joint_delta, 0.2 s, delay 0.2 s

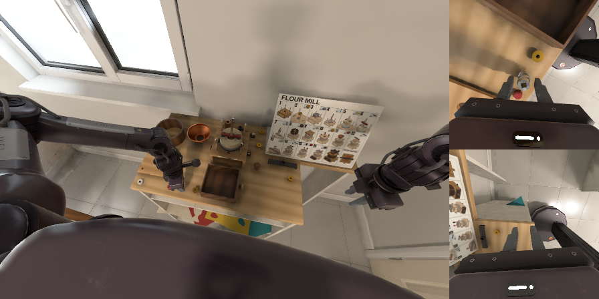R joints 125 78 -134 123 -78 1 34, 365 -340 212, 0 0 -100, -99 -17 0, 26. L joints 84 58 -124 114 -54 -18 -106, 347 256 45, 0 0 -100, -92 -40 0, 44. Torso joints 869. Base. Head 12 56. Camera 124 15 718, 54 12 -83, 22 -98 0

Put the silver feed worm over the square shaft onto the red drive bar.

L500500500500500500500467 B500500500
